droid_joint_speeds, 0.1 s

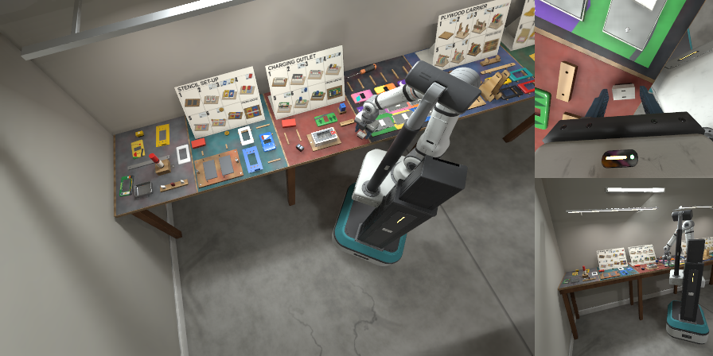R joints -64 4 141 0 35 87, 195 278 26, 0 0 -100, -38 -92 0, 56. Torso joints 372. Base. Camera -715 314 1226, 36 25 -90, 40 -91 -9

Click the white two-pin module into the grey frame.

[-0.01, -0.01, 0.00, 0.00, 0.01, 0.01, 0.85, 0.000, 0.000, 0.000, 0.00]
